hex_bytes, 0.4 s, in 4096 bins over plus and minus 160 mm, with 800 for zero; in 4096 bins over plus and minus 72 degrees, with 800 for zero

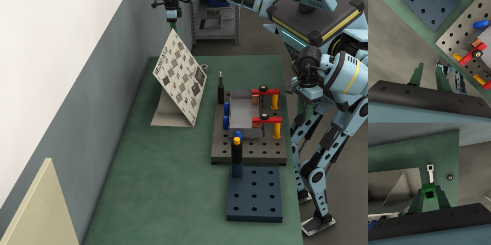R -120 944 2056, -1 100 1, 4 -1 100, 31. L 344 928 1288, 0 100 0, -39 0 92, 31. Base. Camera 1165, -4 59 81, 100 7 0

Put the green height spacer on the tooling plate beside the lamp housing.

3996AB6CA8027FE813CC4800800800800800800B6C800800800
